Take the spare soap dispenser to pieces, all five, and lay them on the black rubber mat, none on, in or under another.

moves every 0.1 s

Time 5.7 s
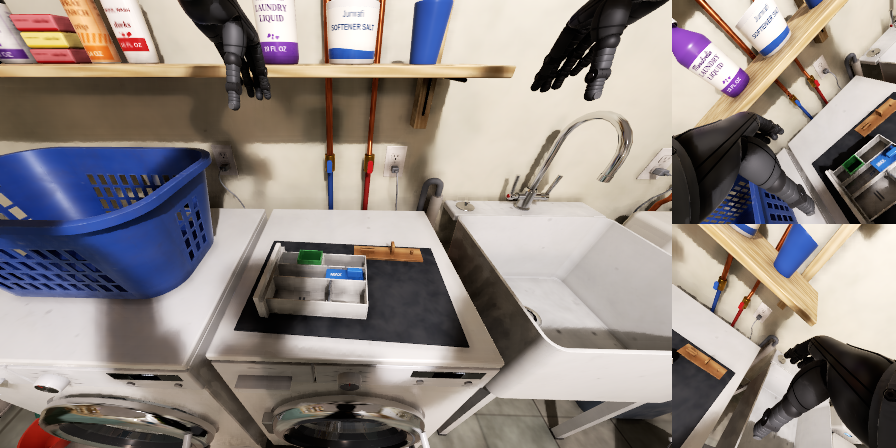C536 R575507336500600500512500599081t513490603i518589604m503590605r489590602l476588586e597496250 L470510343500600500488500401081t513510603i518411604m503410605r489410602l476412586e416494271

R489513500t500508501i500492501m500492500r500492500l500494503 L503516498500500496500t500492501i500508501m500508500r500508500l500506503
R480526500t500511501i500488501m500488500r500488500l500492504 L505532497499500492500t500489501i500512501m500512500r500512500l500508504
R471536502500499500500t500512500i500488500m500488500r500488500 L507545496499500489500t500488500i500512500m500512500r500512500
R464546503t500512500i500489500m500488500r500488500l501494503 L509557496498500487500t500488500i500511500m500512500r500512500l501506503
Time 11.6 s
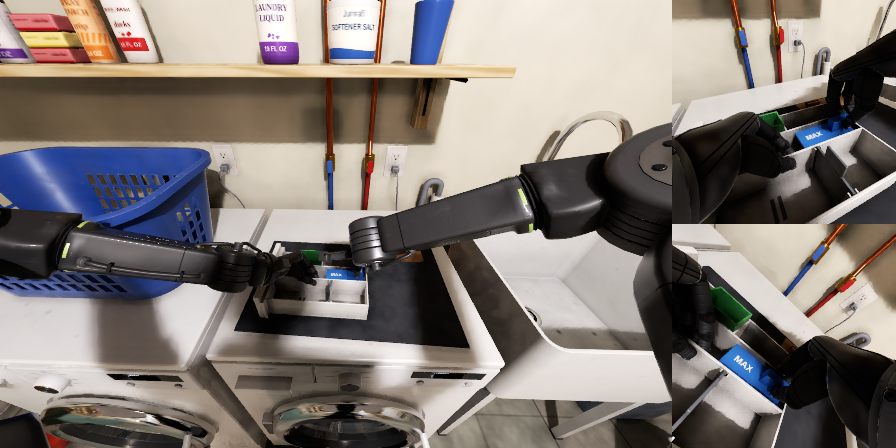C536 R513602343500600500507500600006t513529604i519547606m504548605r489541603l476543592e574522293 L487606339560580494489500401000t513466604i518454605m503455605r489455603l476456593e397537292

Lt505467480i498518491m501510495r501507497l502504499
hold
hold
L501502498
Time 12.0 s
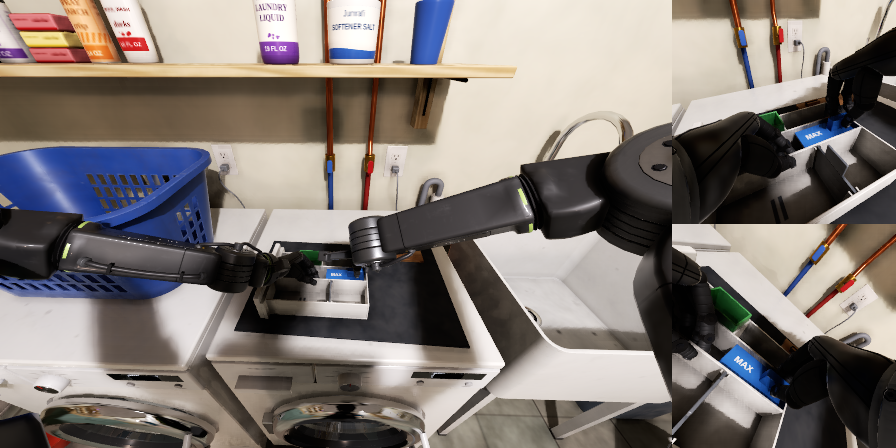C536 R513602343500600500507500600006t513529604i518547606m504548605r489541603l476543592e574522293 L487606339560580494489501401000t514465604i519455605m505456605r489456602l476458592e397537292

L501505498t504468481l501502499e503501503
R501496499 L501506498
R501493499 L501505498499499500500
R501491499
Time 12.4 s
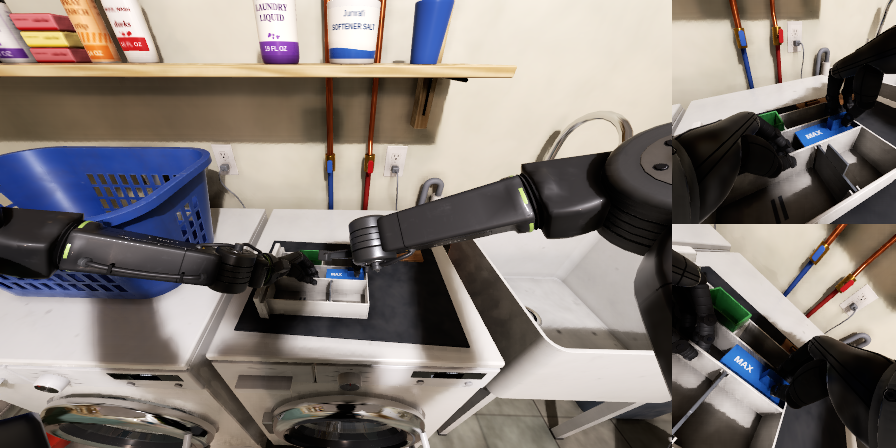C536 R513601343500600500507500600006t513529604i518548606m504549605r489541603l476543592e574522293 L487606339560580494489501401000t514465604i519455605m505456605r489456602l477458592e397536292

R500487500
R500484499t505532483i498478489m500489495
R500480500
R501474499
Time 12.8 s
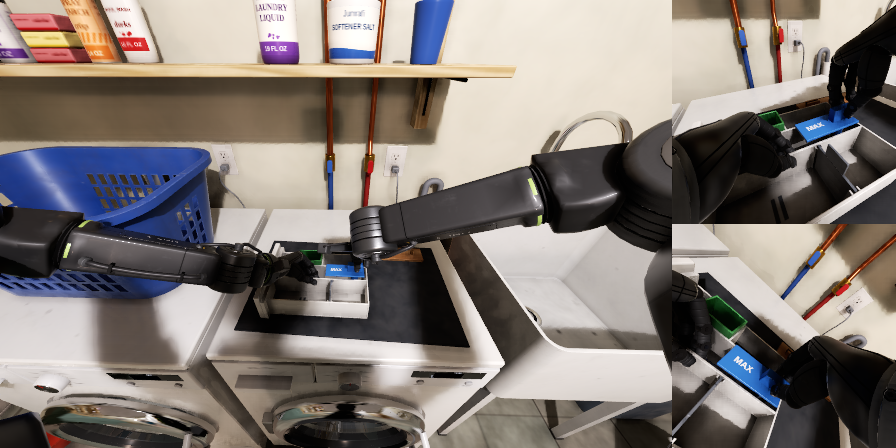C536 R513596343500600500507500600006t513529604i518548606m504549605r489541603l476543592e575520292 L487606339560580494489501401000t514465604i519455605m505456605r489456602l477458592e397536293

R501470499
R501471499
R500476499
R500485499
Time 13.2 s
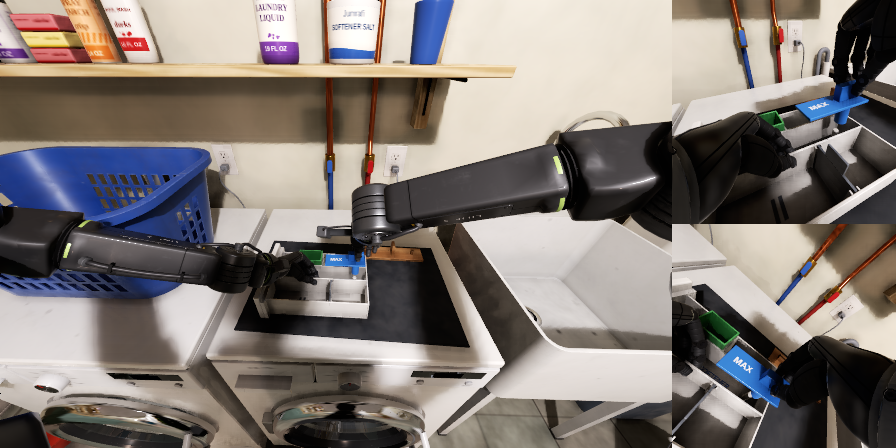C536 R513587343500600500507500600006t513529604i519547606m504549605r489541603l476543592e576516289 L487606339560580494489501401000t514465604i519455605m505456605r489456602l477458592e397536293

hold
R501497500
hold
hold
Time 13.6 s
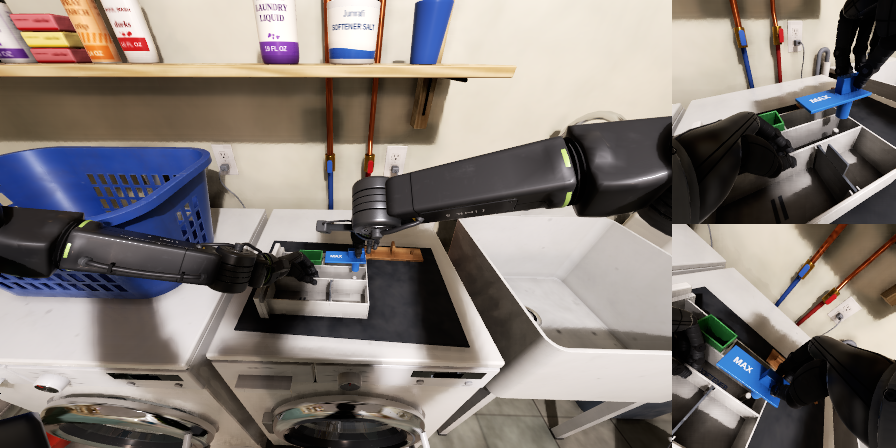C536 R513585343500600500507500600006t513529604i519547606m504549605r489541603l476543592e577515288 L487606339560580494489501401000t514465604i519455605m505456605r489456602l477458592e397536293

hold
hold
Lt502469481r501506497l501503499
hold
R500500500
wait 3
R508500500500500497500 L501502498t501475488i498513494m499507497r501504498l501502499
R516501502500500494500 L501500498t500491497i499504498m500502499r500501499l500501500
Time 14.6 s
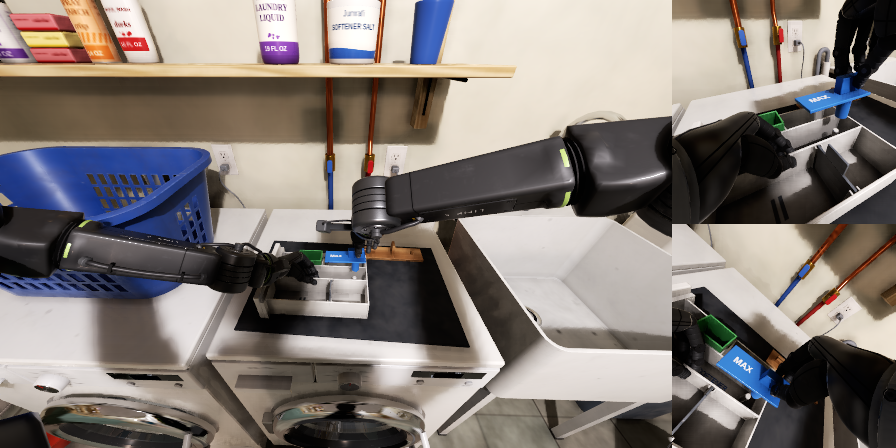C536 R514586343500600500507500600006t513529604i519547606m504549605r489541603l476543592e576515288 L487606339560580494489501401000t514465604i520456605m504456604r490457602l477458592e397536293

R530501505500499489500 Lt500501500i499500500m500499500r500499500l500499500e503495502
R542502507499498485500 Li497498500l500498500
R553503509499498481500 Lt500501500i499498500m501498500r500498500l499496500
R560504510499498479500e511497493 L501498498t500502500i500498500m501498500r500498500
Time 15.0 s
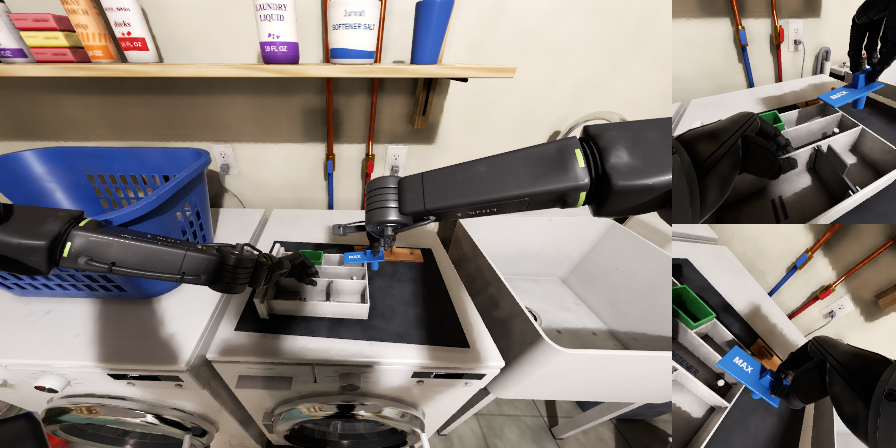C536 R526587346515599500505500600006t513529604i519547606m504549605r489541603l476543592e580515286 L487606339560580494489500401001t514467604i519453605m505454605r490455602l478456592e398535293

R562505511499498478500e510497493 L501491499t499506500i500494500m500494500r500496499l500494500
R563505511499498478500e509498494 L501482499t499509500i499491500m499491500r500491500l499490500
R560508511499498478500 L501468499t499507500i499493500m499493500l500493500
R554514509499498480500t506531483i497477488 L499456498t499504500i499497500m499496500l500495499
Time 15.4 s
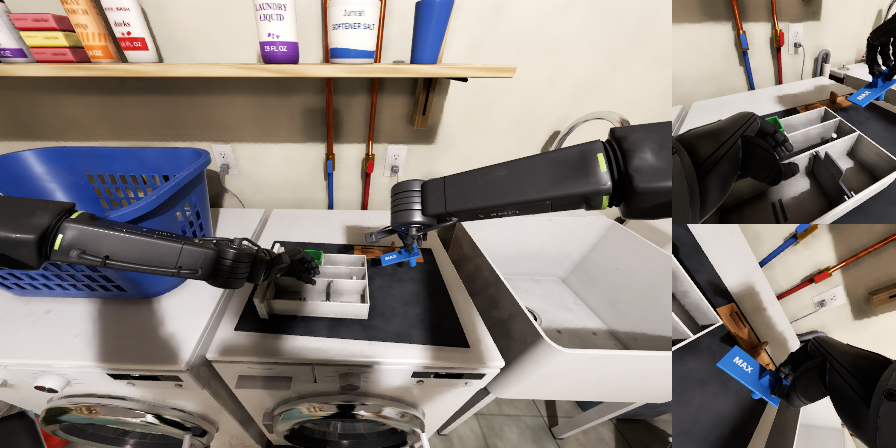C536 R546588350538592499503500600006t513529604i519547606m504549605r489541603l476543592e583514284 L487601339560580494490500401016t513475605i519445605m504446605r490447602l477447592e398530291

R538525506500499486500 L493447497502501503500i499500500l500496499
R522534503500499492500e503521512 L486443495504502507500
R509536500e505528515 L476441492506503512500e527421448
R503531499e505526513 L468442490508504515500e538418437
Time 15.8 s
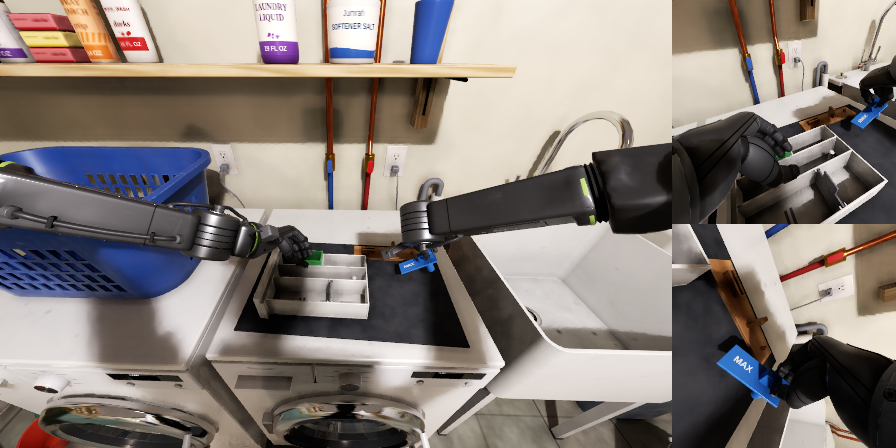C536 R556597352550587499501500600006t513530604i519547606m504548605r489541603l476543592e585519287 L483584337555583495487502401018t513476604i518445605m504445605r490445602l477443591e402511280

R501521498 L467448491508503515500e534434439
R500513498 L471455494508502513500e516462449
R500508499 L476463495507502511500e488493464
R499507500 L476465494506503511500e465517474
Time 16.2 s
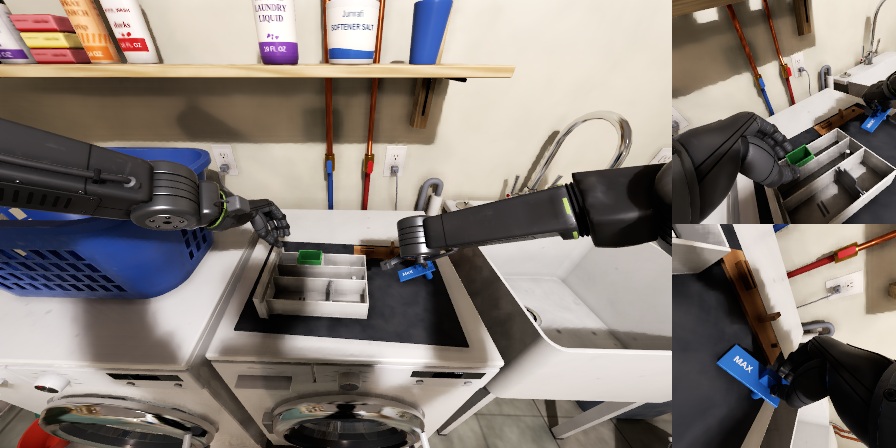C536 R556603352550587499501500600006t514530604i519547606m504548605r489541603l476543592e585523289 L473569336542591502484509402018t513476605i518445605m504445605r490445602l477443591e407495262

L472459491507504513500e451532476
L466451489508505516500e455532472
L462446488509505518500
L461445487509505519500
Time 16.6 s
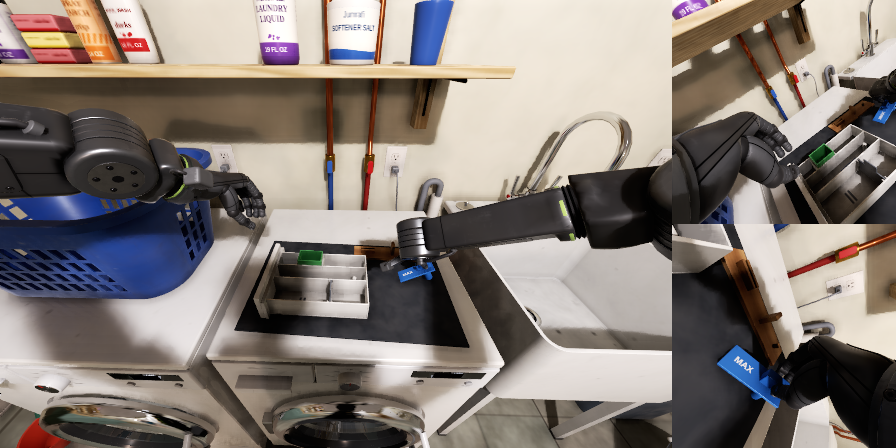C536 R557604352550587500501500600006t513529604i519547606m504548605r489541603l476543592e585524290 L462555333528596508478515404018t513476605i518445605m504445605r490445602l477443591e394505253

R500502499 L463446488509505518500
L467452490508504516500
L474462492506503513500
L482474494504502509500
